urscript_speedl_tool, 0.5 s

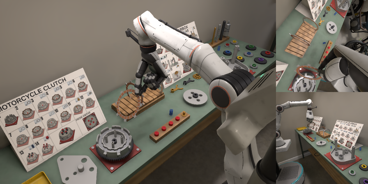R 2 647 809, -44 81 -40, 73 58 37, 0, tips 21 57 176, 24 74 178, 9 64 89, -14 60 80, -31 59 73. Base. Camera 1727, -1 63 78, 100 1 0

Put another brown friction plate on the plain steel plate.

speedl(in_tool([-0.049, 0.000, 0.126, 0.69, -0.15, 0.01]), a=5)
rq_move(254)
set_thumb([0.000, 0.000, 0.000])
set_index([0.000, 0.000, 0.000])
set_middle([0.000, 0.000, 0.000])
set_ring([0.000, 0.000, 0.000])
set_little([0.000, 0.000, 0.000])
set_base([0.000, 0.000, 0.000])
